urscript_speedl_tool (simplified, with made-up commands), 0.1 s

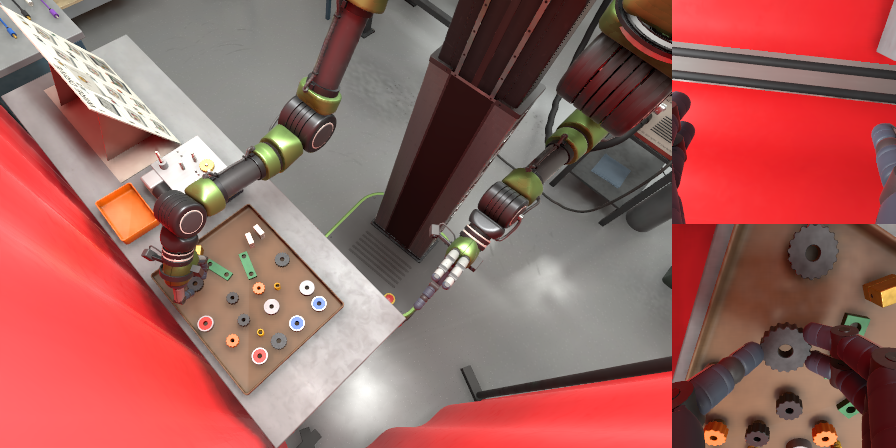R -264 953 294, 0 100 1, 25 -1 97, 28, tips 0 -23 145, 12 22 147, -12 22 147. L 239 786 234, -66 -7 -74, -5 100 -5, 126, tips 0 75 145, 12 -74 147, -12 -74 147. Base. Camera 1857, 6 90 43, 100 -7 0

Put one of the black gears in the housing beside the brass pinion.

right: speedl(in_tool([0.012, 0.041, -0.209, 0.00, 0.00, 0.00]), a=5)
right: rq_move(228)
right: set_thumb([0.000, 0.000, 0.000])
right: set_index([0.000, 0.000, 0.000])
right: set_middle([0.000, 0.000, 0.000])
left: speedl(in_tool([0.000, 0.000, 0.000, 0.00, 0.00, 0.00]), a=5)
left: rq_move(0)
left: set_thumb([0.000, 0.000, 0.000])
left: set_index([0.000, 0.000, 0.000])
left: set_middle([0.000, 0.000, 0.000])
set_base([0.000, 0.000, 0.00])
